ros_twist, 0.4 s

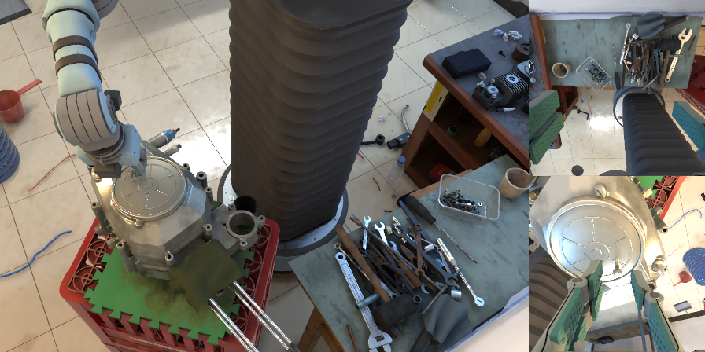R 223 -543 1066, -29 16 -94, -49 -87 0, 34. L 552 212 1130, 0 0 -100, 0 -100 0, 120. Camera 731 -604 1740, -46 32 -83, 51 86 5

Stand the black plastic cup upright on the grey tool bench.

right_twist: {linear: {x: -0.011, y: 0.006, z: -0.037}, angular: {x: -0.01, y: 0.00, z: -0.02}}
right_gripper: {position: 0.009}
left_twist: {linear: {x: 0.000, y: 0.000, z: 0.000}, angular: {x: 0.00, y: 0.00, z: 0.00}}
left_gripper: {position: 0.120}
